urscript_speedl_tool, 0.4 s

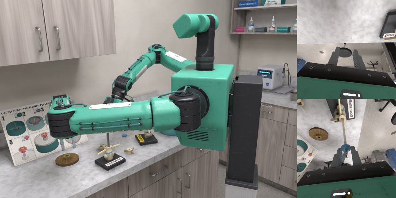R -217 452 1165, -40 82 -41, 72 0 -70, 26. L -377 524 1046, 20 89 -41, 90 0 43, 38. Base. Camera 679, -1 28 96, 100 3 0

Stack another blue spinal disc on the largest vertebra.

speedl(in_tool([0.014, 0.002, 0.020, 0.00, 0.00, 0.00]), a=5) # right
rq_move(211) # right
speedl(in_tool([0.000, 0.000, 0.000, 0.00, 0.00, 0.00]), a=5) # left
rq_move(168) # left
set_base([0.000, 0.000, 0.000])
